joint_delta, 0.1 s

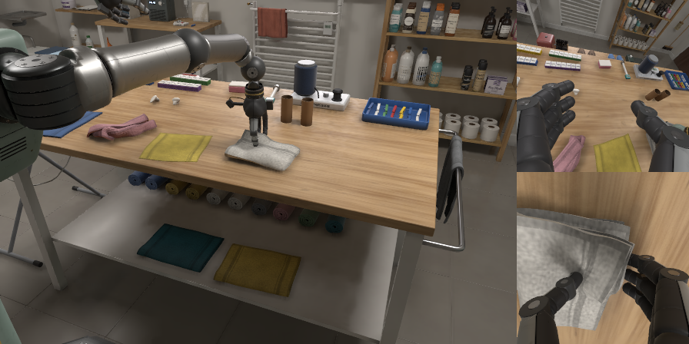R joints 93 16 -131 28 -67 34 95, 726 -357 880, 6 -2 -100, 97 25 6, 53, tips 0 -37 145, 23 35 147, 0 34 147, -23 34 147. L joints 137 24 -124 97 -42 -8 -105, 738 77 1246, 81 -20 -55, -10 -97 20, 76, tips 0 48 145, 23 -46 147, 0 -46 147, -23 -46 147. Torso joints 720. Camera -398 -818 1466, 80 32 -51, 37 -93 -1

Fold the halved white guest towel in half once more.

R504519532524504467507503t500499499i500501500m500502500r500501500 L500500500500500500500499t500500500i500501500m500500500r500500500
